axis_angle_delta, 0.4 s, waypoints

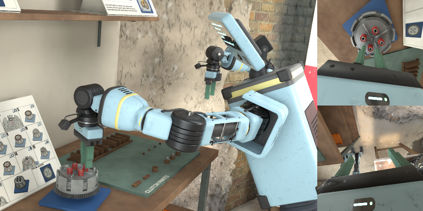R 417 -358 192, 0 0 -100, 11 -99 0, 100. L 468 587 117, 0 0 -100, 86 -52 0, 25. Base. Camera -226 1566 602, 42 -88 -24, -89 -45 9

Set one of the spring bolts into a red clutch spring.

right position: 0.0 0.0 0.0
left position: -0.8 -2.8 2.3; rotation: 0.01 -0.01 -1.00 2.4; gripper: 2.7
base: 0.0 0.0 0.0
